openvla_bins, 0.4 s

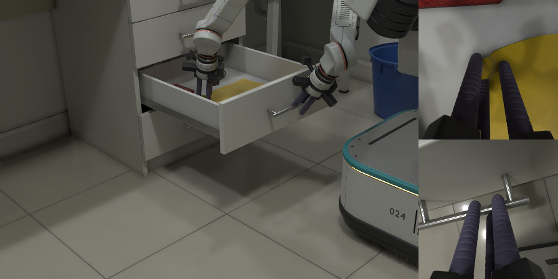R 275 -100 1851, -36 54 76, 36 -67 65, 21. L -12 -145 2021, -4 72 70, 60 -54 59, 28. Camera 789, -4 -89 -45

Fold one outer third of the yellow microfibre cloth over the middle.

128 128 128 128 128 128 0 132 128 128 129 128 127 20
